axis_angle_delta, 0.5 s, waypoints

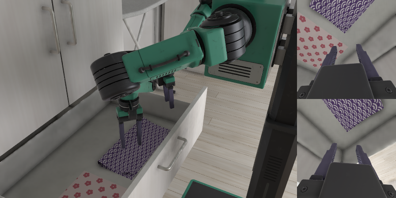R 335 -145 686, -9 -9 -99, 71 -71 0, 46. L 344 156 686, -9 10 -99, -71 -71 -1, 46. Camera -77 839 1369, 39 -75 -53, -89 -46 0

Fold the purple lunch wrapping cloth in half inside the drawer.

right position: 0.1 0.0 0.3; rotation: -0.04 1.00 0.00 0.1; gripper: 4.9
left position: 0.0 0.0 0.2; rotation: -0.42 0.91 0.00 0.6; gripper: 4.9
